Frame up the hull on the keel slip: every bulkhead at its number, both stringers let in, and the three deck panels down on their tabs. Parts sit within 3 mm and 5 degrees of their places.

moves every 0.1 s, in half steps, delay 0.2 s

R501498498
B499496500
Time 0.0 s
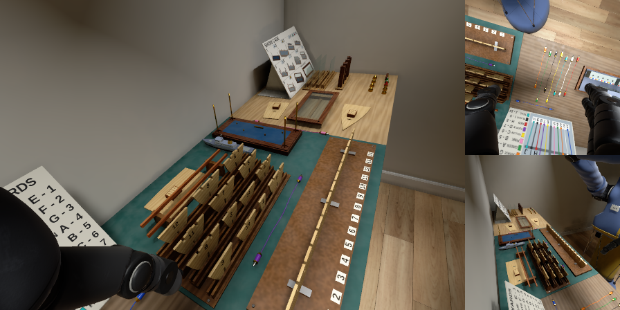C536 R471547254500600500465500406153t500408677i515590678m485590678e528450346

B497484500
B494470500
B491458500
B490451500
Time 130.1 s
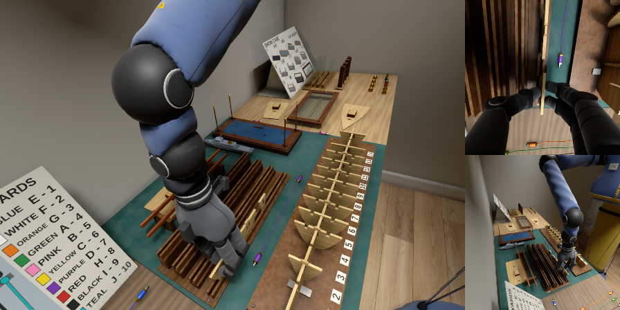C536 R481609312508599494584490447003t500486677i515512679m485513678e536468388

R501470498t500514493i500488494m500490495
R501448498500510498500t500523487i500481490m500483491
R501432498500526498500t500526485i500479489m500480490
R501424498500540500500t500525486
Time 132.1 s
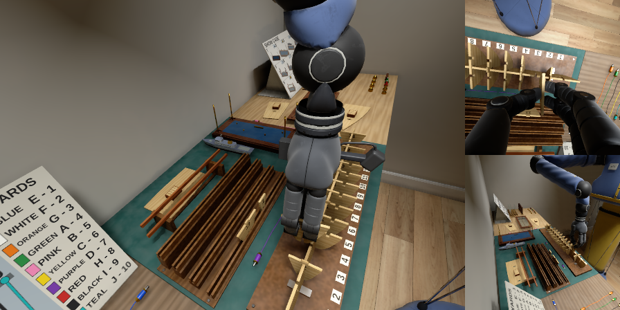C536 R522585313494599491453489413000t500489676i515509678m485510678e553469420

Re503506503
R501500498500500500500
hold
hold
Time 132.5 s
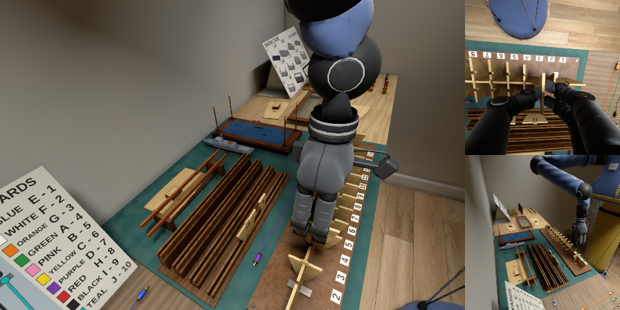C536 R526588314495599491447490416000t500489676i515509678m485510678e553471421

R501500498498502500500
R500504500498504500500
R500510502500504502500
R502516500500502502500
R501522498
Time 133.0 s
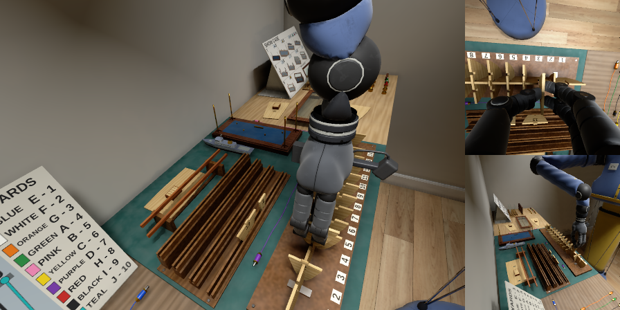C536 R526588314494599490446489417000t500489676i515509678m485510678e554471422

R501526496
R501524496
R501520498
hold
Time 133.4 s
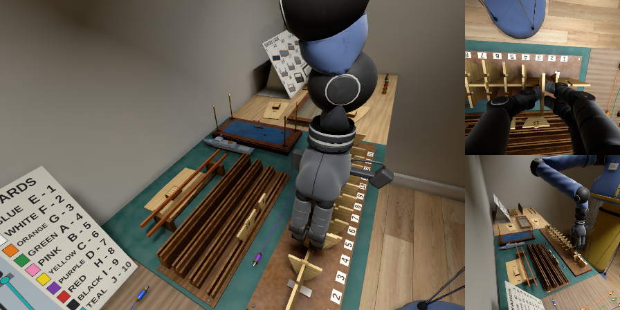C536 R526594314494599491445489417000t500489676i515509678m485510678e555476421

hold
R501498498
hold
hold
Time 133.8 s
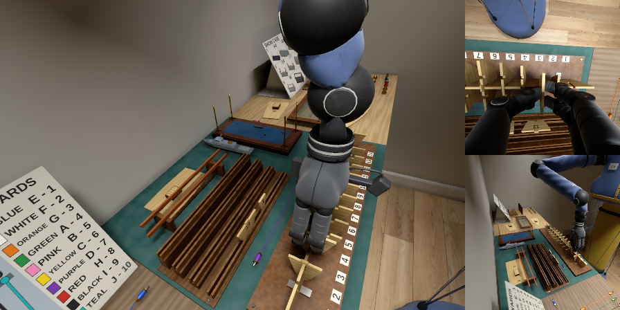C536 R526596314493599491445488417000t500489676i515509678m485510678e555477421

hold
R501500498
R502502500
R502504500
R501508498
R501512498
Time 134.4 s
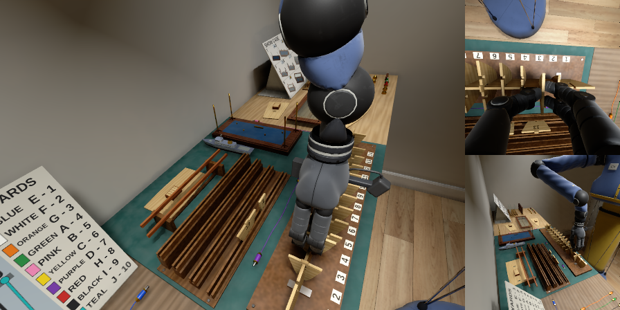C536 R526597314493599491445489417000t500489676i515509678m485510678e555477421

R501512498
R501508498
Re500498500
hold
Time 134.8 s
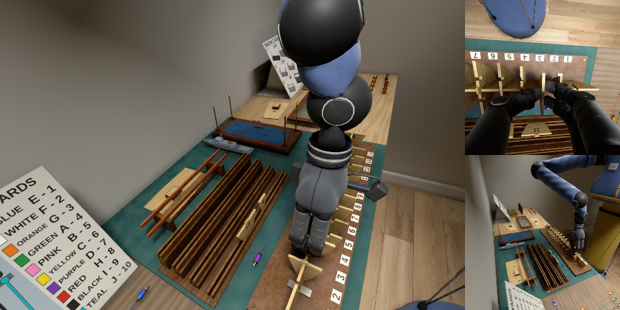C536 R526599314493599491445489417000t500489676i515509678m485510678e556479421

hold
Rt500518491i500484493m500485493
Rt500506497i500494498m500495498
Rt500499500i500501500m500501500
Rt500498500i500502500m500502500
